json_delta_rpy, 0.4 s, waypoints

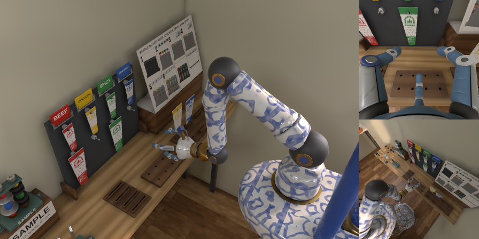R 574 13 145, 95 -4 -31, -19 -86 -48, 83, tips 0 -50 147, 43 25 147, -43 25 147. Base. Camera 38 791 1088, 39 -65 -65, -86 -51 0

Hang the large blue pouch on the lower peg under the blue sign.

{"arm": {"position": {"x": -34.1, "y": -152.4, "z": -6.4}, "rotation": {"roll": -0.1, "pitch": -0.1, "yaw": -0.1}, "thumb": {"thumb_x": 0.0, "thumb_y": -0.1, "thumb_z": 0.0}, "index": {"index_x": 0.3, "index_y": 0.1, "index_z": 0.0}, "middle": {"middle_x": -0.3, "middle_y": 0.1, "middle_z": 0.0}}}
